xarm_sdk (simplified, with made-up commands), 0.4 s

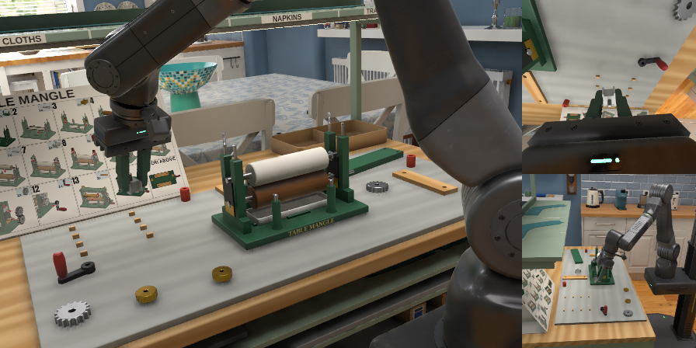R 547 307 926, 33 7 -94, -20 98 0, 22. Base. Camera -240 480 1184, 84 -44 -32, -49 -87 -7
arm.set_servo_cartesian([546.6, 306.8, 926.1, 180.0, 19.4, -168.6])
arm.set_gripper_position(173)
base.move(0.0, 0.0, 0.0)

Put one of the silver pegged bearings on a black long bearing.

arm.set_servo_cartesian([531.2, 259.1, 991.7, 180.2, 19.0, -172.3])
arm.set_gripper_position(116)
base.move(0.0, -0.2, 0.0)
